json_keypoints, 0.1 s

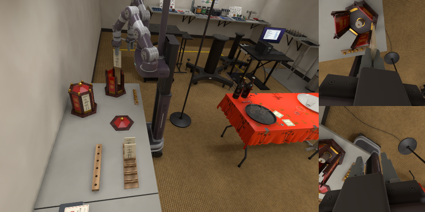R 155 -426 335, 0 0 -100, -71 -70 0, 40. L 292 -201 379, 1 0 -100, -38 -93 0, 8. Base. Camera 295 1415 1105, -22 -74 -63, -97 19 13
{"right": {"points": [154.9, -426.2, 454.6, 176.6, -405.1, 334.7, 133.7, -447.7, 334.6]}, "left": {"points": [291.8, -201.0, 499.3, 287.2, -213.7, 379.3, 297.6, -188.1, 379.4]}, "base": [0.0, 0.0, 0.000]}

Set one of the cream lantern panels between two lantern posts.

{"right": {"points": [155.1, -426.1, 454.6, 176.7, -405.0, 334.6, 133.8, -447.6, 334.6]}, "left": {"points": [291.4, -201.7, 485.6, 288.3, -211.0, 365.6, 295.8, -192.5, 365.6]}, "base": [0.0, -0.1, 0.000]}
